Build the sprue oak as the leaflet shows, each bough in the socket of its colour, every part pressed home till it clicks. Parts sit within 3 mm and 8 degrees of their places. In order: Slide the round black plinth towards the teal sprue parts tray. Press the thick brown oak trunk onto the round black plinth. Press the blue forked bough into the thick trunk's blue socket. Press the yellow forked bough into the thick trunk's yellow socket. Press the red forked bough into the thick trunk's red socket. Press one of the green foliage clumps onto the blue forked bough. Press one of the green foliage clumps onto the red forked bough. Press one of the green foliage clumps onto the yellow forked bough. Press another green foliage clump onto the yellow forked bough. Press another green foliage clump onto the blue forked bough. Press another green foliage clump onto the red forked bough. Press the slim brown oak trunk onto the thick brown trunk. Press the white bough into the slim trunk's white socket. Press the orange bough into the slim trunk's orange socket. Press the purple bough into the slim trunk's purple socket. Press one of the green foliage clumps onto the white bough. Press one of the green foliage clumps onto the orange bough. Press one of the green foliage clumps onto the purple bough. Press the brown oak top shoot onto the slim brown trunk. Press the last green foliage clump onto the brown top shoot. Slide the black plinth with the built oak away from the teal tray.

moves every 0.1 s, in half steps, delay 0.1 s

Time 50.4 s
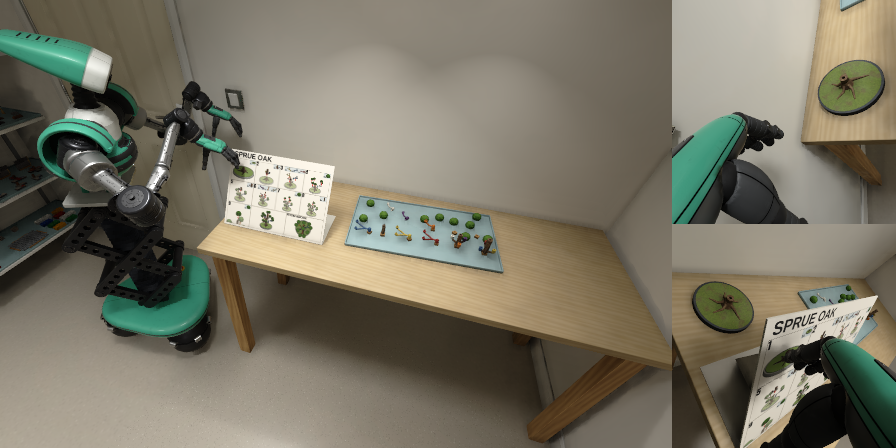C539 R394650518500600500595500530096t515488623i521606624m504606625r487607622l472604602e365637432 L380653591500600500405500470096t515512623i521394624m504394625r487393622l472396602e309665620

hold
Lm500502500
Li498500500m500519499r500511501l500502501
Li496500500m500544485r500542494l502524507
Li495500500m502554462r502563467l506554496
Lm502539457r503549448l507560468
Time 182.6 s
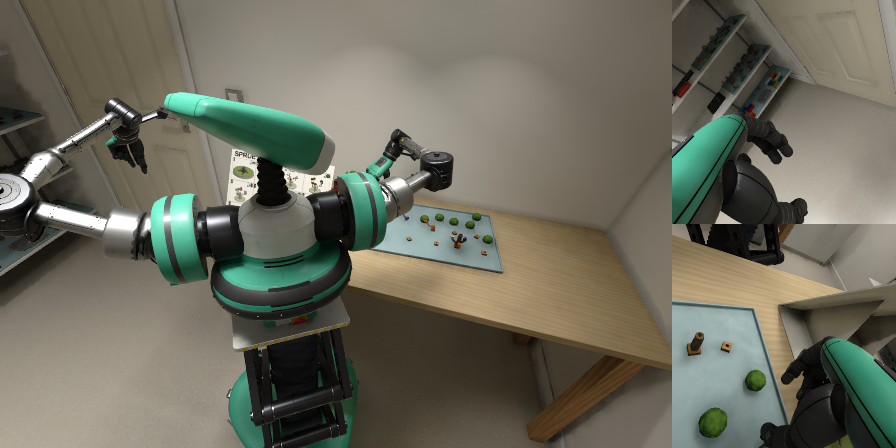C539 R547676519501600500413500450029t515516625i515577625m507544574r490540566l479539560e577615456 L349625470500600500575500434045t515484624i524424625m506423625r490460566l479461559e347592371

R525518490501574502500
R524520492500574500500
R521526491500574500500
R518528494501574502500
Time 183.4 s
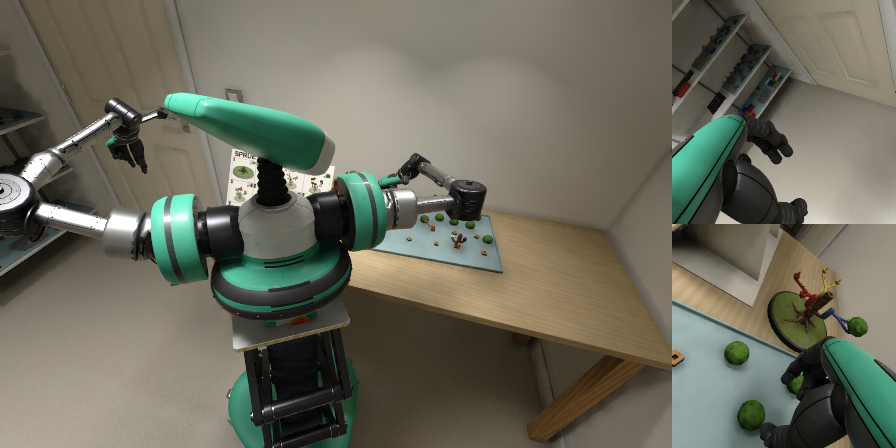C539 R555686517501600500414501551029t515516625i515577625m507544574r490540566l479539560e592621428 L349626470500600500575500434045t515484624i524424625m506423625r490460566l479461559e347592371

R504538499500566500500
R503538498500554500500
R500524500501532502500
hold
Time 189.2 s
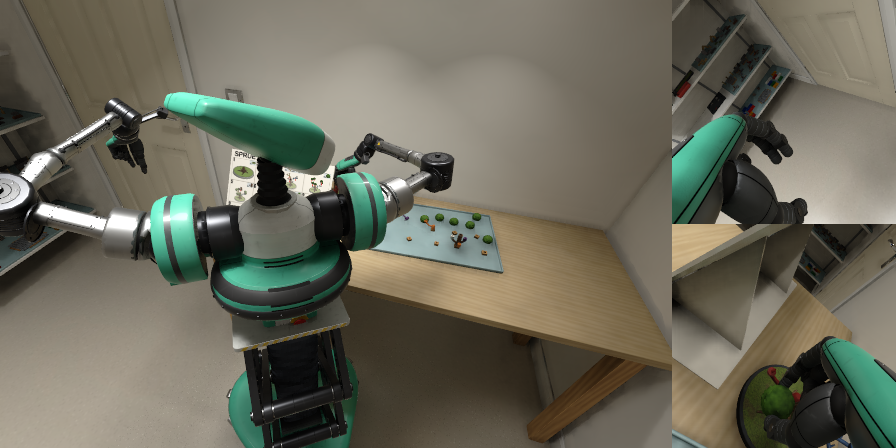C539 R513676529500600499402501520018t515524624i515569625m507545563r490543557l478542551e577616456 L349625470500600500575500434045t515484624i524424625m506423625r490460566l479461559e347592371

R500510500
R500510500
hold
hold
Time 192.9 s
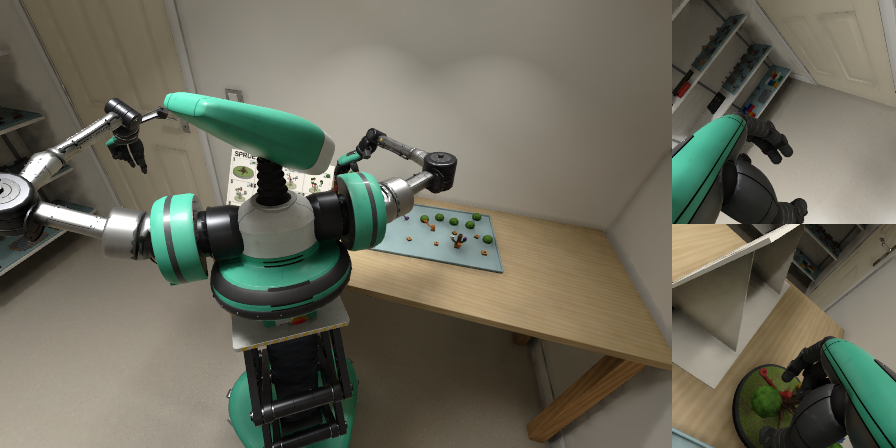C539 R518667529500600499404501528034t515513625i515580625m507543574r490540566l479539559e581615452 L349626470500600500575500434045t515484624i524424625m506423625r490460566l479461559e347592371

R620486488500538500500
R631506486498542501500
R631514486500542500500
R629522483499544498500
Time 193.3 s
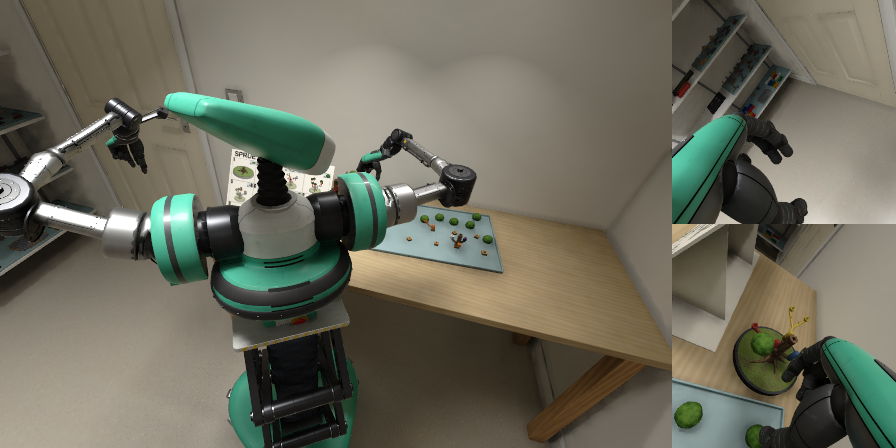C539 R540666527499600499414500551034t515513625i515580625m507543574r490540566l479539559e587617440 L349625470500600500575500434045t515484624i524424625m506423625r490460566l479461559e347592371

R628524482499544498500
R630524478500546500500e516522432
R630524475502546499500e511524433
R628526469500548500500e510522434
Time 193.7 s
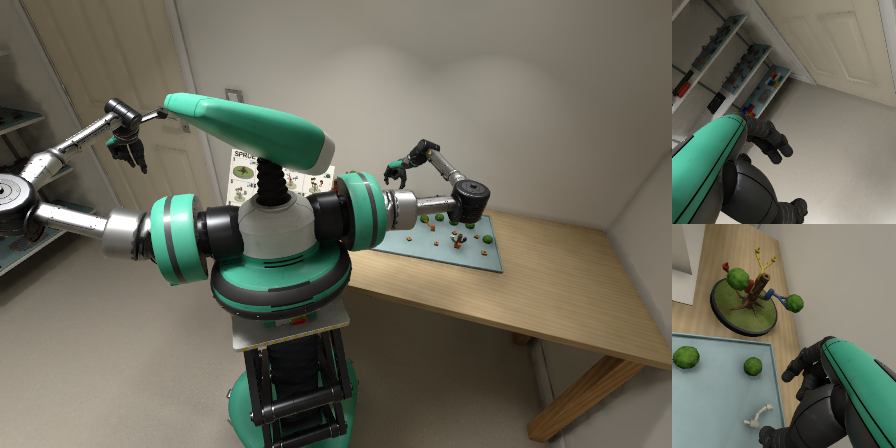C539 R570672522499600499437500578034t515513625i515580625m507543574r490540566l479539559e593623422 L349626470500600500575500434045t515484624i524424625m506423625r490460566l479461559e347593372

R623524465500548500500e507512441
R623526460499548498500e503510439
R622524455500548497500e501512443
R620524452500548497500e498510446
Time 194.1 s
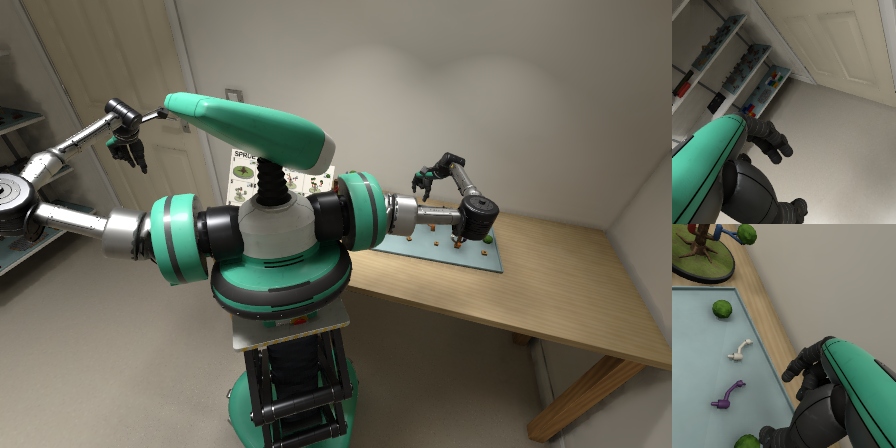C539 R592677516499600499463500593034t515513625i515580625m507543574r490540566l479539559e594624413 L349625470500600500575500434045t515484624i524424625m506423625r490460566l479461559e347592371

R618526446500548500500e498508451
R617524442500548500500e496504452
R615524436500546497500e496504455
R612522433500544497500e495502461
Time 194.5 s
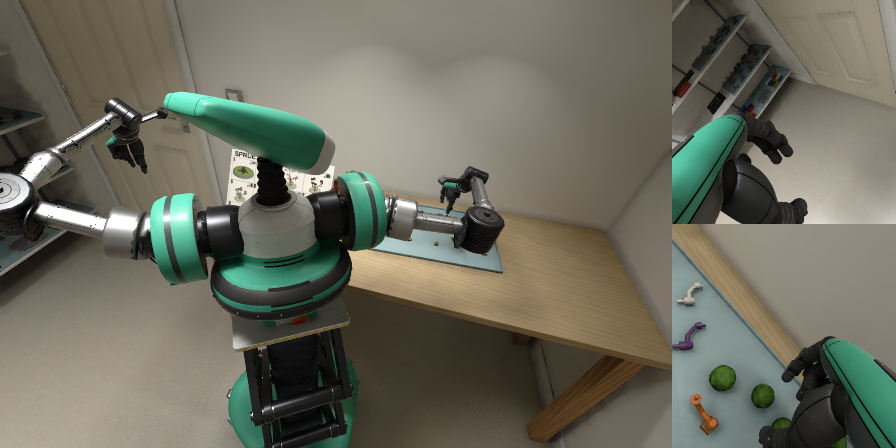C539 R620682503499600500501500600034t515513625i515580625m507543574r490540566l479539559e593627400 L349625470500600500575500434045t515484624i524424625m506423625r490460566l479461559e347592371

R612522433499544498500e494504466
R611524434500542500500
R606526435500540500500
R595528439499536498500
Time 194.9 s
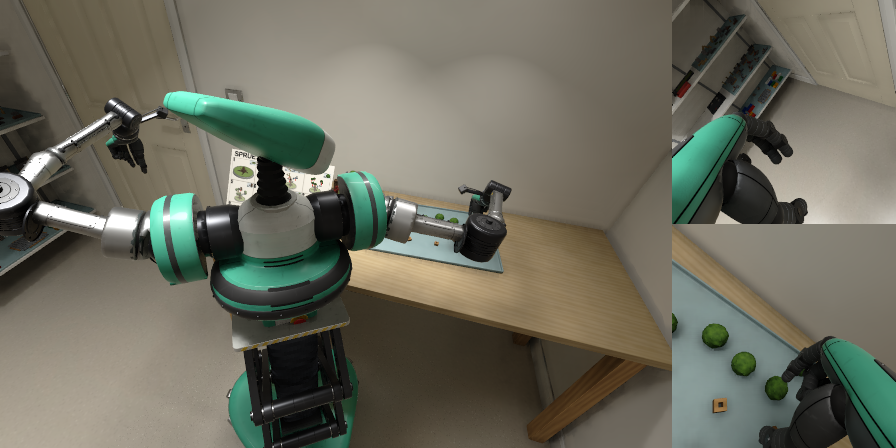C539 R640687491499600500527500596034t515513625i515580625m507543574r490540566l479539559e593627396 L349625470500600500575500434045t515484624i524424625m506423625r490460566l479461559e347592371

R575526449500528497500
R548526468500520497500
R528526481499512498500e500510503
R511518494
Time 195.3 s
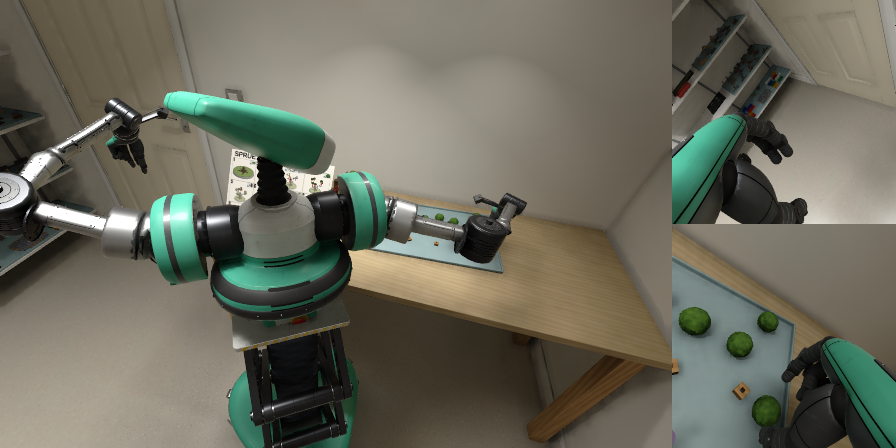C539 R654693481499600500545500589034t515513625i515580625m507543574r490540566l479539559e593628396 L349625470500600500575500434045t515484624i524424625m506423625r490460566l479461559e347592371

R504508499500502500500
hold
hold
R500512497
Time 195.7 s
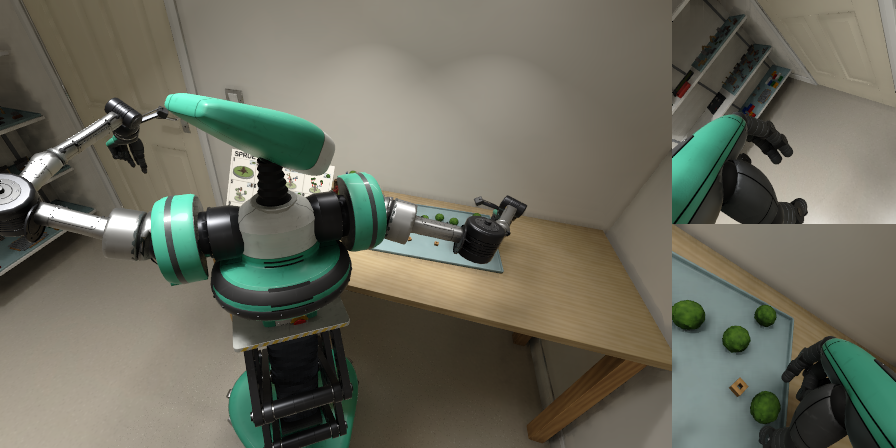C539 R655694481499600500546500589034t515513625i515580625m507543574r490540566l479539559e592629396 L349625470500600500575500434045t515484624i524424625m506423625r490460566l479461559e347593371

R502526499499498498500
R503532500
R501528502
R500522500
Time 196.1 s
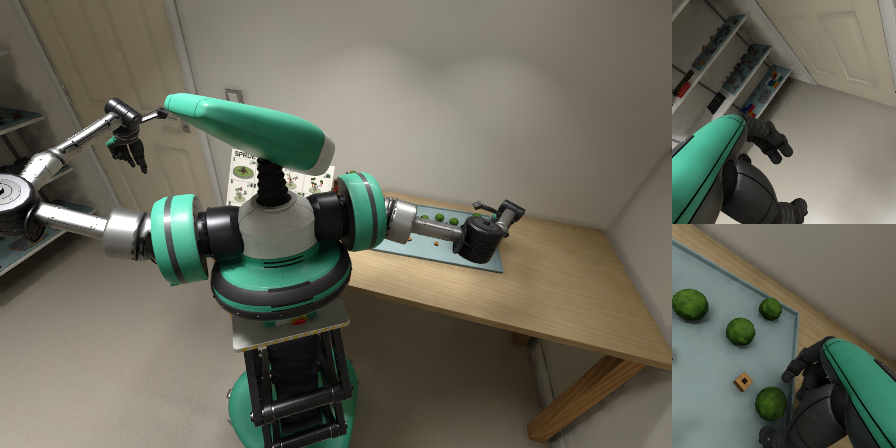C539 R655699481500600500545500589034t515513625i515580625m507543574r490540566l479539559e593630397 L349625470500600500575500434045t515484624i524424625m506423625r490460566l479461559e347592371

R500514500
R499508498
hold
R500500500
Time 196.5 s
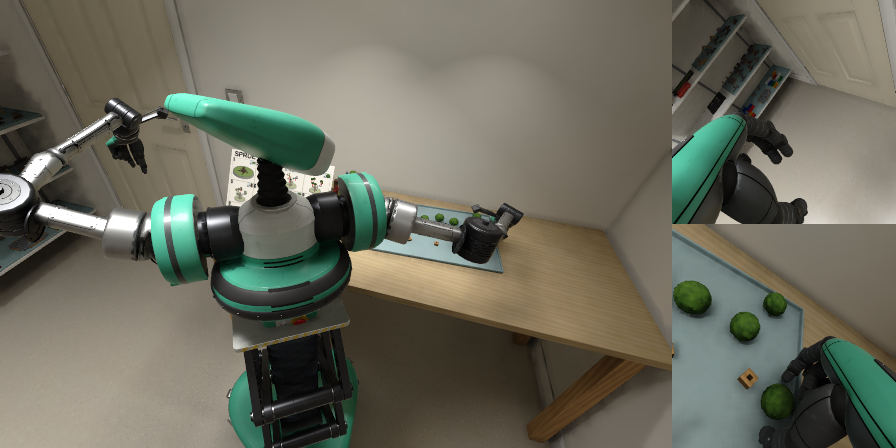C539 R655702481500600500545500589034t515513625i515580625m507543574r490540566l479539559e592631398 L349625470500600500575500434045t515484624i524424625m506423625r490460566l479461559e347592371

hold
Rt500503500i500497500
Rt500505500i500495500
Rt500505500i500495500
Rt500504500i500495500
Rt500504500i500495500
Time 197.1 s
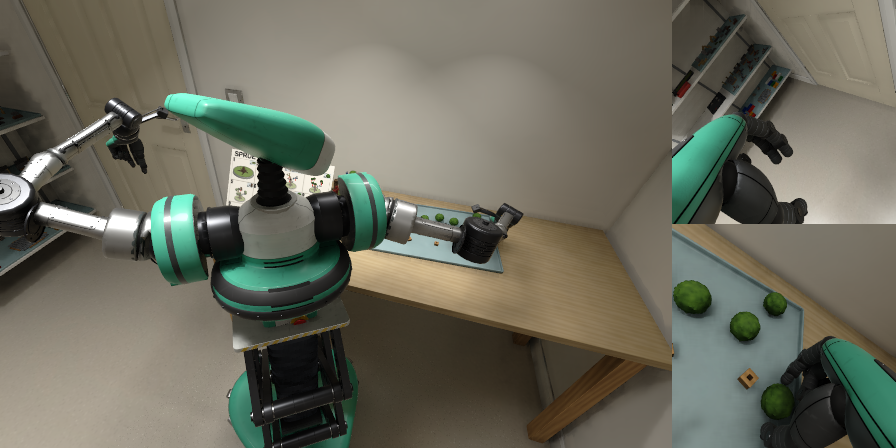C539 R655702481500600500545500589027t515518625i515575625m507543574r490540566l479539559e592631398 L349625470500600500575500434045t515484624i524424625m506423625r490460566l479461559e347592371

Rt500505500i500495500
Rt500505500i500495500
Rt500505500i500495500
Rt500503499i501497499
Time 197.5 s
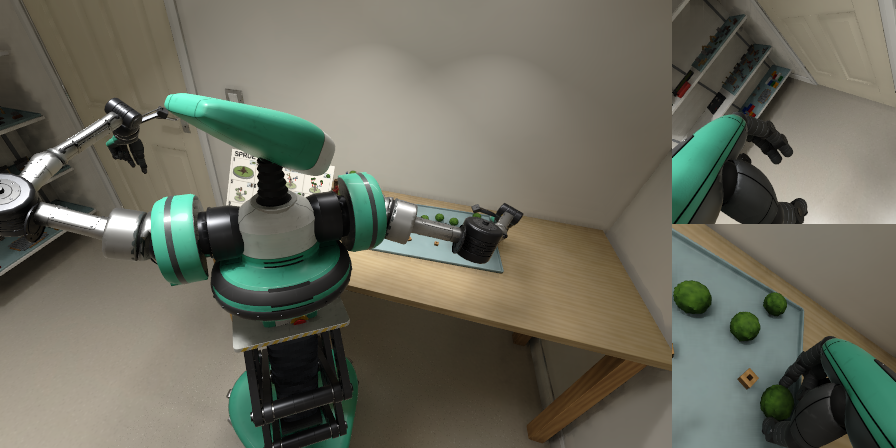C539 R655702481500600500545500589020t515522625i515570626m507543574r490540566l479539559e592631398 L349625470500600500575500434045t515484624i524424625m506423625r490460566l479461559e347592371

Rt500508498i501492498m500500499r500500499l500500499
Rt501514497i502487497m500500497r500500497l501500497
Rt501515497i502486497
Rm500500497r500500497l501501497
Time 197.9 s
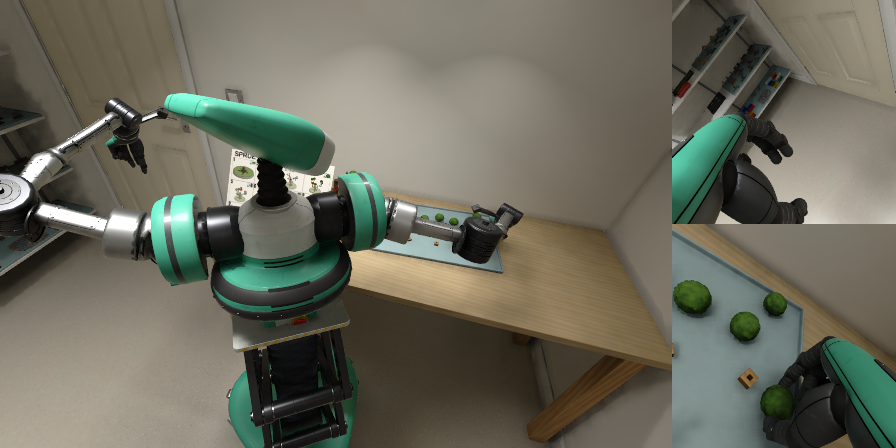C539 R655702481500600500545500589018t515523624i516569625m507543571r490540563l479539557e592631398 L349625470500600500575500434045t515484624i524424625m506423625r490460566l479461559e347592371

R500496500t501513497i501487497m500500497r500500497
R500480500t501511498i501489498m500500497l500500498
R494462502500498500500t501510498i501491498m500500497r500500497l500500498
R469452512500490500500t501508498i501492498m500500497l500500498e498486478
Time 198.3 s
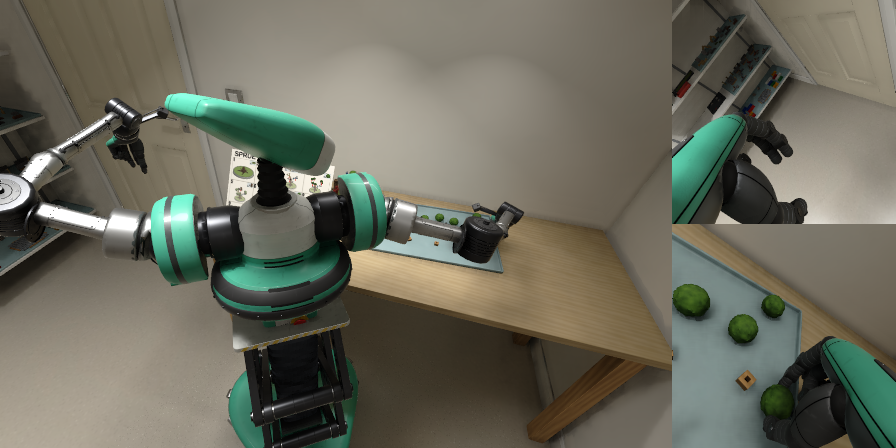C539 R655699481500600500545500589018t515523624i516569626m507544568r490540561l479540554e593630398 L349625470500600500575500434045t515484624i524424625m506423625r490460566l479461559e347592371

R437452526500480500500i500492498m500500497r500501497l500501498e498492474
R407460540500472500500t500507499i500493499m500500497e496490475 Le501496502
R386468548500468500500m500501498l500501499e499488486
R374476550500466500500m500501500r499501499e499488488
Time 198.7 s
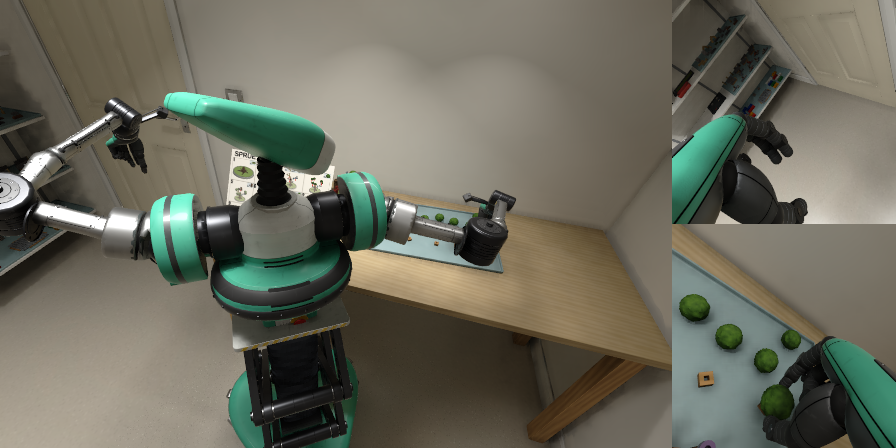C539 R641691487501600500531500595019t516523624i515570625m507544564r490541558l479541552e592628393 L349625470499600500575500434045t515484624i524424625m506423625r490460566l479461559e347592371

R372476551501464502500t500506499r499501500e501496502
R374478550500462503500i501494499l500500501e503496510
R375478551500460503500m500500501e506498524
R374474553501460502500r500500501e507496528
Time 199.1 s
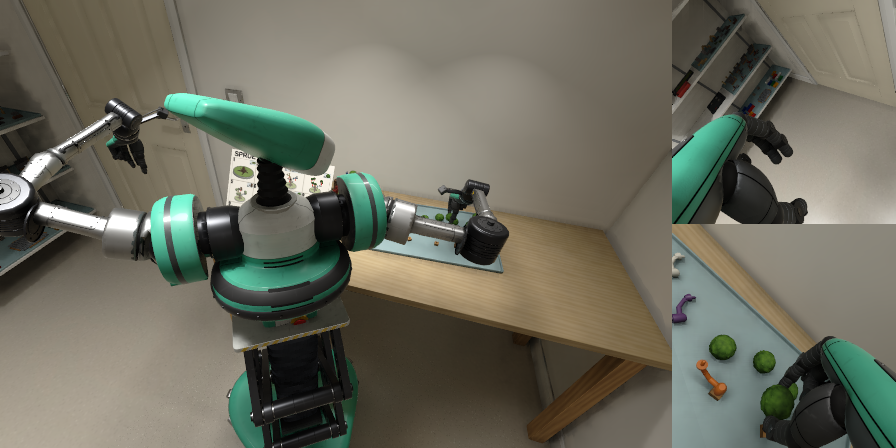C539 R615686497501600500506500600019t515523625i515570626m507545565r490542558l478541552e592626393 L349625470500600500575500434045t515484624i524424625m506423625r490460566l479461559e347592371

R374478550500460500500e507496535
R374476550498458501500e507498545
R375476551498458501500
R375476551500458503500
